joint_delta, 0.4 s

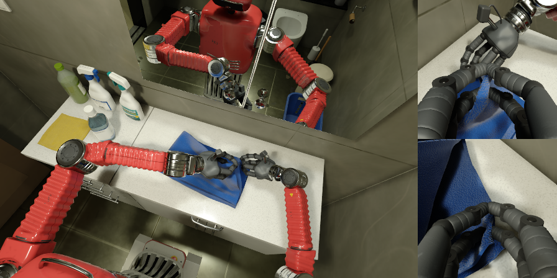R joints 81 54 -62 75 -63 67 -137, 672 -276 67, 31 73 -61, 88 -47 -10, 0, tips 18 -3 147, 18 6 148, -18 9 148, -18 -8 147. L joints 106 7 -82 90 -112 50 -53, 583 -223 186, 46 -69 -56, -83 -56 0, 0, tips 18 4 147, 18 -6 148, -18 -9 148, -18 7 148. Torso joints 314. Camera 257 -206 922, 48 11 -87, 32 -95 5

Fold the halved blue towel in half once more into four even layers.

R516494506469504527490501t500527483i500461472m500460472r500538473 Lt500475484i500540471m500541472r500461473
